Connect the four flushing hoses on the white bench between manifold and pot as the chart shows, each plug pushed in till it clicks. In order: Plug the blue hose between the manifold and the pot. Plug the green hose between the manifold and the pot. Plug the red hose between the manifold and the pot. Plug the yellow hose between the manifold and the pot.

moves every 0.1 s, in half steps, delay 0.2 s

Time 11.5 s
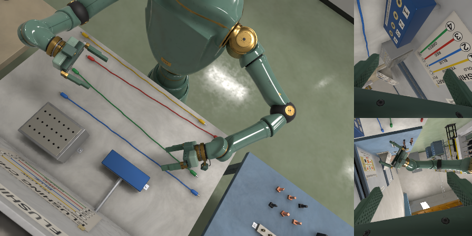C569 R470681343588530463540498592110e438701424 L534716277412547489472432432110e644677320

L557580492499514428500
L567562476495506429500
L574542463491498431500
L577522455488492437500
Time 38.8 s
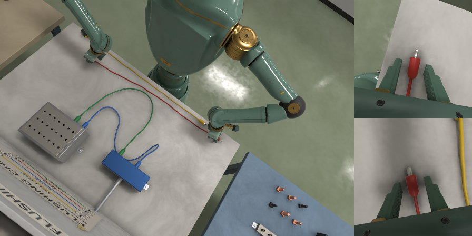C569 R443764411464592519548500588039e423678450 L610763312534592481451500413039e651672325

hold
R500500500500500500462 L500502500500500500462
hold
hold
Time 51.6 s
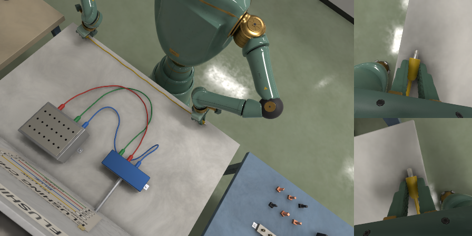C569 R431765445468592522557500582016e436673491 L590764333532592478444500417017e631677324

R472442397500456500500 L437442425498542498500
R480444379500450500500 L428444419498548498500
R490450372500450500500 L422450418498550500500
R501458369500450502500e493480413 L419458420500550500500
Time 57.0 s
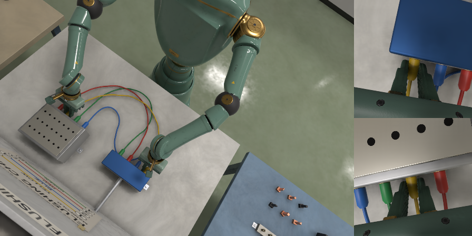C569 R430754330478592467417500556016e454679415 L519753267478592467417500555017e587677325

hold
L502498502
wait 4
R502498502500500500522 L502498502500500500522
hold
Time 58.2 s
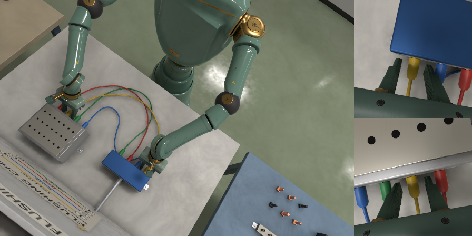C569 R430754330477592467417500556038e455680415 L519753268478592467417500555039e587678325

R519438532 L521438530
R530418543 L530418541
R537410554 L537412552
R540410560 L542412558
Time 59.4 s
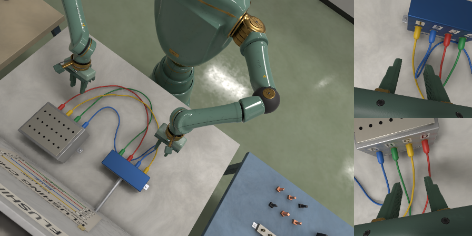C569 R442726348478592468417500556038e440657435 L532724285478592467417500556039e612655321

hold
hold
hold
hold
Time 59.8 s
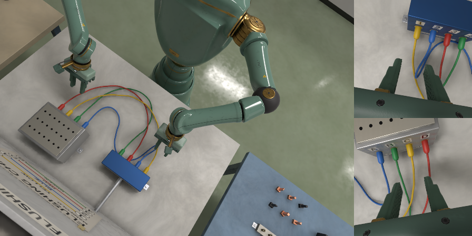C569 R442725348478592468417500556038e440657435 L532724285478592467417500556039e611655321

hold
hold
hold
hold
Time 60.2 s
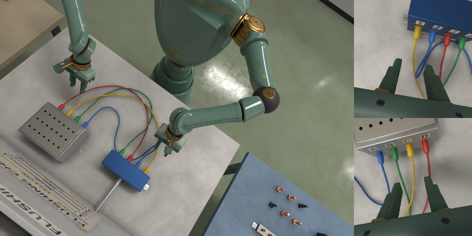C569 R442725348478592468417500556038e440657435 L532724285478592467417500556039e611655321

done
